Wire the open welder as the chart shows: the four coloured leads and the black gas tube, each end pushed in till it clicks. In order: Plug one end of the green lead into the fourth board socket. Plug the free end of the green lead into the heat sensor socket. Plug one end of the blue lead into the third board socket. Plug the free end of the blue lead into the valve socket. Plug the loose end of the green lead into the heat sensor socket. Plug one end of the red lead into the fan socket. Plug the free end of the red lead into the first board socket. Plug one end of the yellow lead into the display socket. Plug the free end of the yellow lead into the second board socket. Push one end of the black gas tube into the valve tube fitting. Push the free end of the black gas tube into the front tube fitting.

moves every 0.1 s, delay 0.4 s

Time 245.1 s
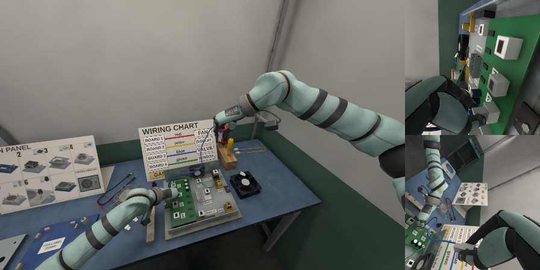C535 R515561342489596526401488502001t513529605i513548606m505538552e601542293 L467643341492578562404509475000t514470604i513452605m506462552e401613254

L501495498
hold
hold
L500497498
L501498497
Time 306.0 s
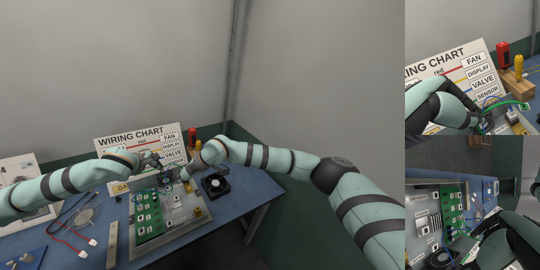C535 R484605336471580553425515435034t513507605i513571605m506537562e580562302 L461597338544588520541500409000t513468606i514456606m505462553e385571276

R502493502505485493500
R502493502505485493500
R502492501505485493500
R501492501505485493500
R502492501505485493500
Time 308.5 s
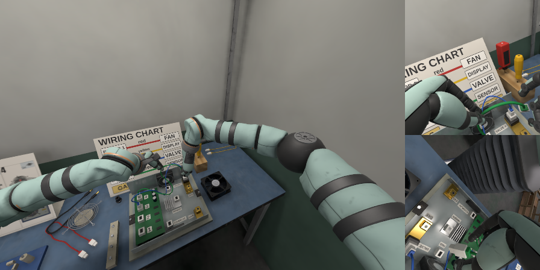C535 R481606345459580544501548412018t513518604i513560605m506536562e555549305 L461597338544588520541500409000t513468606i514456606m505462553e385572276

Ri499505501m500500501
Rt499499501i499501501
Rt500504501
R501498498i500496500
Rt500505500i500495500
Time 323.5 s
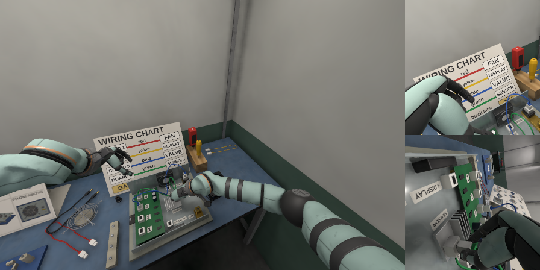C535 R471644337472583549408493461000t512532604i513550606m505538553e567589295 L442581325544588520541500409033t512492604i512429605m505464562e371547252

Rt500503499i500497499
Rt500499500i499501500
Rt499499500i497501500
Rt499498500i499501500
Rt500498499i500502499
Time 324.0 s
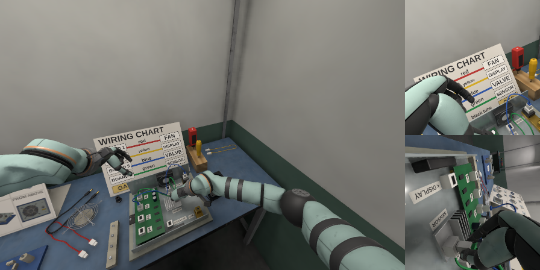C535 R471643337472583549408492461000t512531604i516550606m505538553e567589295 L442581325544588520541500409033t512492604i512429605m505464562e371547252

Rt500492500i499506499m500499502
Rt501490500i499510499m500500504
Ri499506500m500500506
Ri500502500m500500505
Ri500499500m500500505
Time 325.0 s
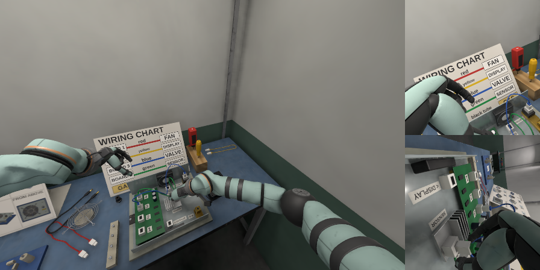C535 R471643338472583549408493461017t513519604i513560605m505537560e567589296 L441581325544588520541500409033t512492604i512429605m505464562e370547252

R500497498502499496500
R500497499501499498500
hold
hold
Rt500503500i500496500
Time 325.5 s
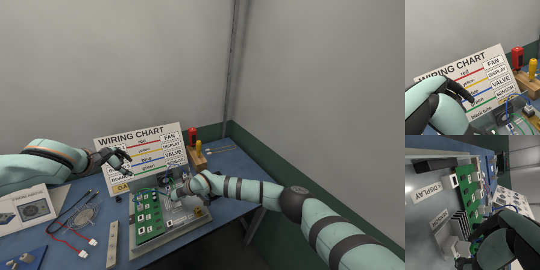C535 R471643337476583551409499459017t513519604i513560605m505536562e565586297 L441581325544588520541500409033t512492604i512429605m505464562e370547252

Rt500504500i500495500
Ri500495500
Rt500503501i500495500
Rt500503500i500495500
Rt500504500i500495500
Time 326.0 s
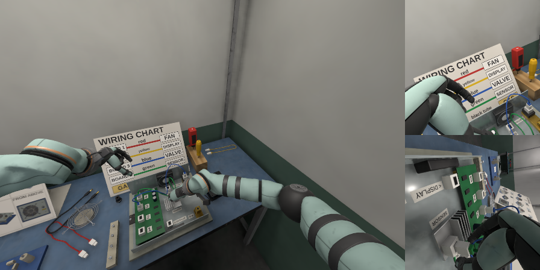C535 R471643337477583551409500458013t513521604i513557605m505536562e565586297 L442581325544588520541500409033t512492604i512429605m505464562e370547252

Rt500505500i501494500
Ri500497500
Rt500504500i500500499
Rt500505500i500500499
R502499499t500503499i501494499
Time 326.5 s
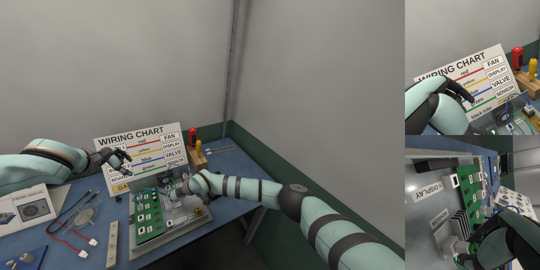C535 R471643337477583551409500458005t513526604i513551606m505536562e565586297 L441581325544588520541500409033t512492604i512429605m505464562e371547252

Rt501512496i503483495m500500498
Rt503520491i505474489m500500497
Rt503524488i505472485
Rt503525488i505472485m500500497
R501499499i506473486
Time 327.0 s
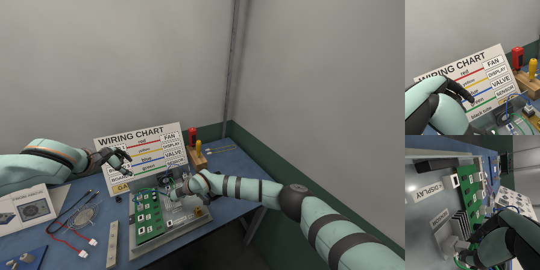C535 R471643337477583551409500458001t513530604i513550606m505536562e565586297 L442581325544588520541500409033t512492604i512429605m505464562e371547252

R501501498i505473486m500500497
R501504498
R502506498
R502508499m500500498
R501509500
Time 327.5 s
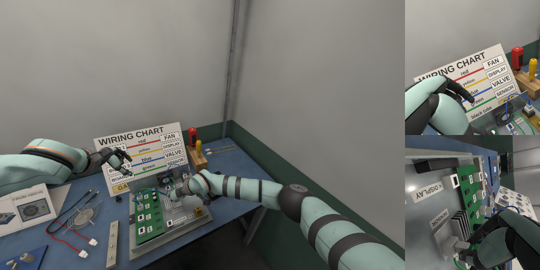C535 R471643337477583551409500458000t513530604i513548606m505537557e565586297 L442581325544588520541500409033t512492604i512429605m505464562e371547252

R501508499
R502507499m500501498
R501505500
R501501500
R501498499
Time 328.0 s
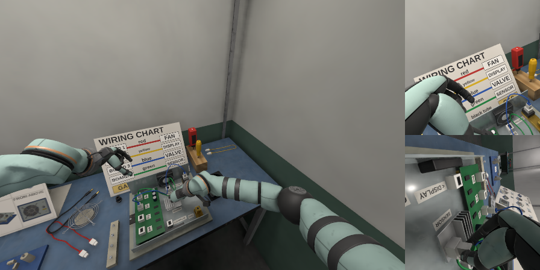C535 R470645338476582552409500459000t510531604i513549606m506537555e564588297 L441581325544588520541501409033t512492604i512429605m505464562e370547253

hold
hold
hold
R501499499
R501498499
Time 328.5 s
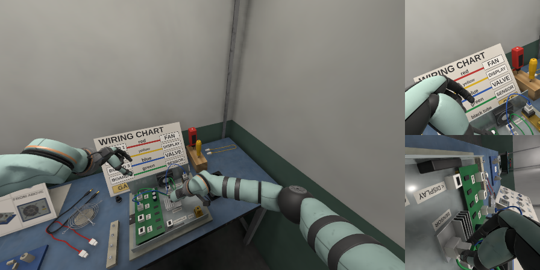C535 R471644337477583551409500459000t511530604i513549606m506538553e565587297 L441581325544588520541500409033t512492604i512429605m505464562e371547252

R501497499
R501496499
hold
Rt502525489m500500499
hold
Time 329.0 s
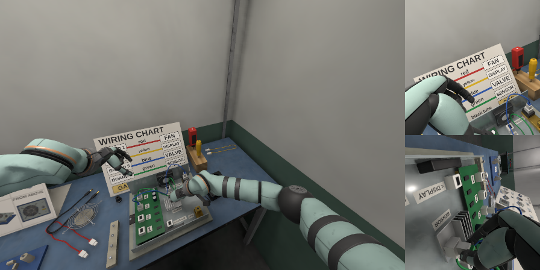C535 R471644337477583551409500458000t512530604i514549606m506538553e565587297 L442581325544588520541500409033t512492604i512429605m505464562e371547252

R501497498
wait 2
R501498499
R502499499
R502500498
R501501499t502519492i504479490
R501501499t501507498i501492498
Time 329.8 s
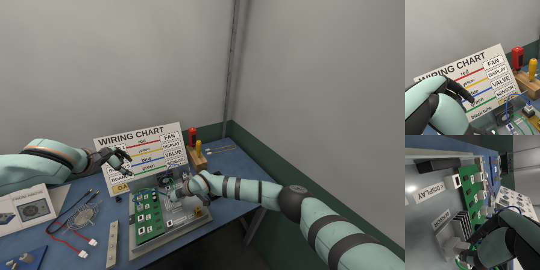C535 R471644337477583551409500458000t512530604i514548606m506538552e565587297 L442581325544588520541500409033t512492604i512429605m505464562e371547252

Rt501499500i501500500
Rt501499500i500501500
Rt501498500i500501499
Rt501498500i500502499
Rt501494500i500505500m500500501
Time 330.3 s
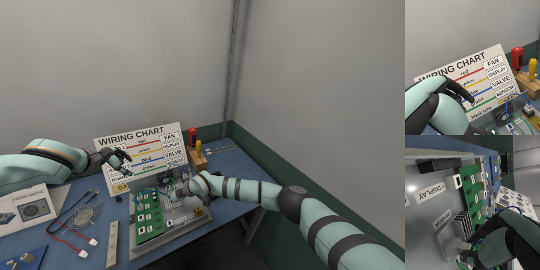C535 R471644337477583551409500459002t511529604i513550606m506538552e565587297 L441581325544588520541501409033t512492604i512429605m505464562e370547252

Rt501493500i500508500m500500502
Ri500505500m500499506
Rm500500505
Rt500498500i499501500m500500505
R501497498t500495500i499504500m500500505
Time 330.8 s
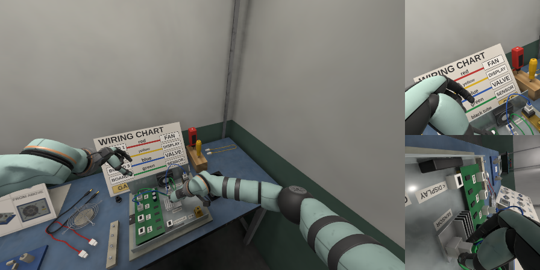C535 R471645337477583551409500458010t512524604i513555606m506538553e565587297 L442581325544588520541500409033t512492604i512429605m505464562e371547252

R502495496t500498500i499502500m500499503
R505490490t500494500i500506500m500500502
R508484484t500498500i500502500
R509480479t500493500i500507500
R509478476t500498500i500501500
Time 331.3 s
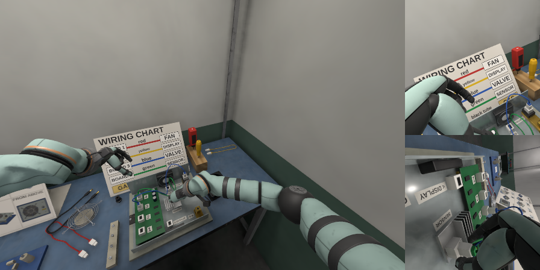C535 R471644336477583551409500459018t512518604i512560606m506537561e566587297 L442581325544588520541500409033t512492604i512429605m505464562e371547252

R508480480t500493500i500506500e515492501
R507485485i500505500e511493501
R504492491i500505500e506496501
hold
Rt501498500
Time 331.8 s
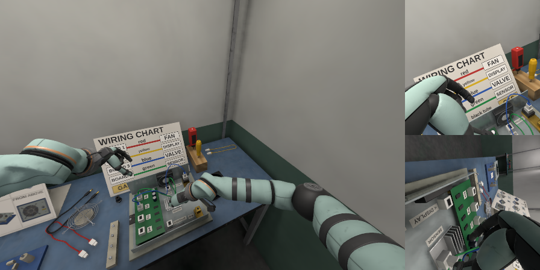C535 R475634327477582552409500459026t512513604i512566606m506537562e575583297 L441581325544588520541500409033t512492604i512429605m505464562e370547252

Rt501499500
R501498499
hold
R501499499
R501500499
R501500499
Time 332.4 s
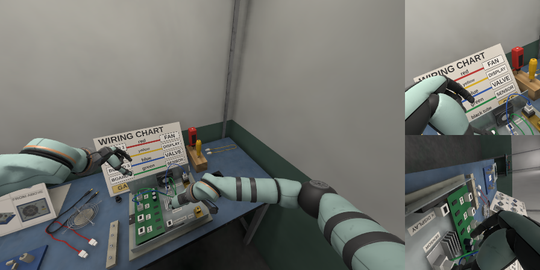C535 R476632324477583551409500459034t513508604i512571606m506537562e576582298 L441580325544588520541500409033t512492604i512429605m505464562e370547252

hold
hold
R507490502500501500500
R514480506500502500500
R519471509500502501500
R523465510500503501500
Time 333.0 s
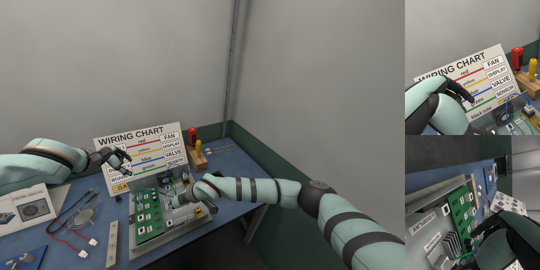C535 R476633324477583551409500458034t513508604i512571606m506537562e576582297 L441580325544588520541500409033t512492604i512429605m505464562e370547252

R525462511500503500500e521474501
R525462512500503500500e520472500
R524462512500503500500
R525463511500503500500
R525463511500504500500
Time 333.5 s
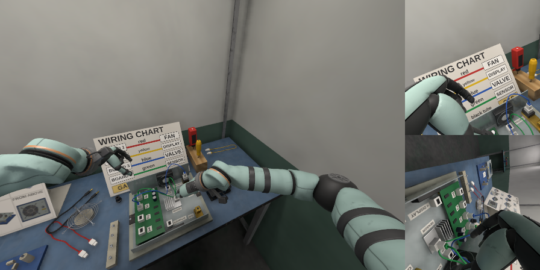C535 R487617330479583552407500463034t513508604i512571606m506537562e586572298 L441581325544588520541500409033t512492604i512429605m505464562e370547252

R525462511500504500500
R526462510500503500500
R525463510500503500500
R521468508
R516475506500502500500
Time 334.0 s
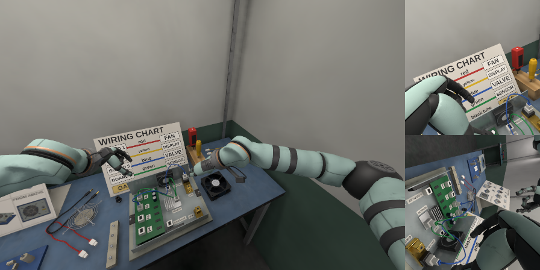C535 R500597337482582554405500469034t513508604i512571606m506537562e597560296 L441581325544588520541500409033t512492604i512429605m505464562e370547252

R509486503
hold
R501498499
hold
hold
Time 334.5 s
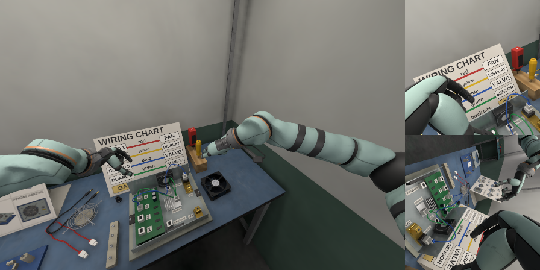C535 R510583342484583554404499473034t513508604i512571606m506537562e603552293 L441581325544588520541500409033t512492604i512429605m505464562e370547252

L501498500501501501500
L501496504502504503500e502510506
L500494508503509507500e502519509
L498493513505512510500e503531512
Re500497500 L493492517506514513500e506541514
L487495518506516515500e509549512
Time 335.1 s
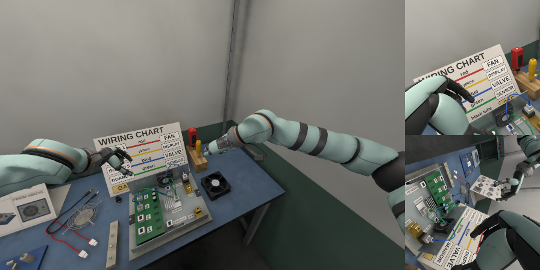C535 R510582341484582554404500473034t513508604i512571606m506537562e603551293 L441580326542588520539503408033t512492604i512429605m505464562e370548253

L477499518506516516500e513555508
L466507515504516516500e518561504
L456517511501515516500e524564500
L448530505499514516500e529563494
L445544495496514514500e532559488
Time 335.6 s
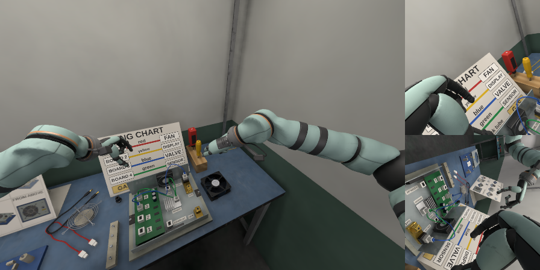C535 R510582341484583554404500473034t513508604i512571606m506537562e603551293 L434578335525595519509518402034t512492604i513429605m505464563e374571258

L446555485494514511500e535554483
L452562476493514509500e536546481
L461563470493514507500e534537480
L471558469494512505500e529529482
R501499499 L481547471495510503500e524521486
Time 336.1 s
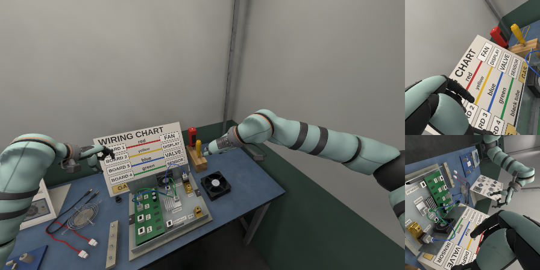C535 R510582341484583554404500473034t513508604i512571606m506537562e603551293 L405598335506599511476512404034t512492604i513429605m505464563e390604253

L489532478496507502500e516513491
L495517488497504501500e508506496
L500505495
hold
hold
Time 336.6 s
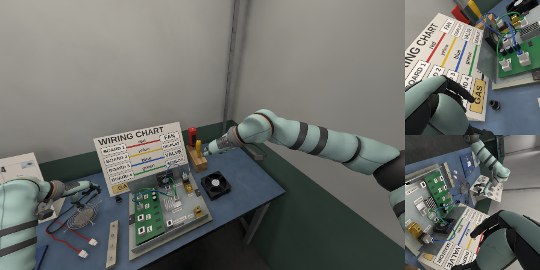C535 R510582341484583554404500473034t513508604i512571606m506537562e603551293 L390627320501600501455501411034t512492604i513429605m505464563e405619244

hold
hold
B499498502
B492490513
B482479529
B475471541
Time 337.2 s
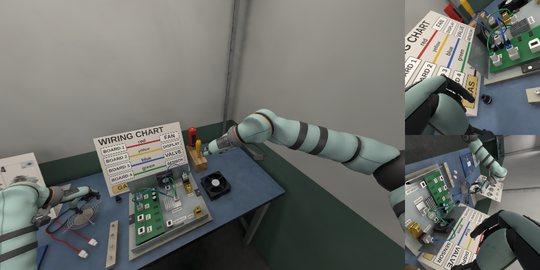C535 R510582341484583554404500473034t513508604i512571606m506537562e603551293 L390629319500600500454500411034t512492604i513429605m505464563e405620243

B473470543
B478476535
B488487519
hold
hold
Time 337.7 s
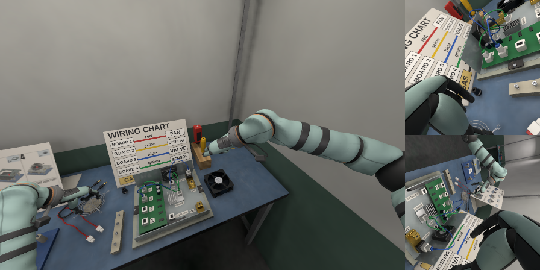C535 R511582340484583554404500473034t513508604i512571606m506537562e605550291 L391629318500600500454500411034t512492604i513429605m505464563e407620238

hold
hold
hold
L503495495
hold
